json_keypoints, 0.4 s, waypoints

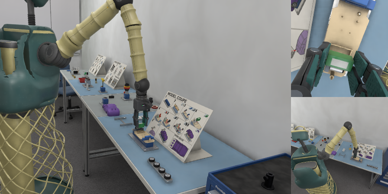R 234 -747 953, 0 -1 -100, -87 50 -1, 43. Base. Camera -867 -1480 1472, 81 52 -26, 55 -83 6
{"arm": {"points": [233.4, -745.7, 1073.4, 261.2, -763.0, 953.8, 206.7, -731.4, 953.1]}, "base": [0.0, 0.0, 0.000]}

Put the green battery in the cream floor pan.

{"arm": {"points": [233.6, -747.5, 1071.2, 256.8, -761.8, 951.4, 211.1, -735.5, 951.0]}}
